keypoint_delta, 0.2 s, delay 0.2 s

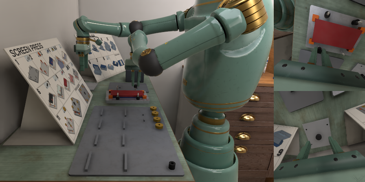R -264 223 1044, 0 100 0, -2 0 -100, 61. L 7 274 959, 0 100 0, -99 0 -11, 15. Base. Camera 334, 2 31 95, 100 -5 0

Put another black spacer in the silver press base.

R500500500 L500517500505500500496500500 B500500500
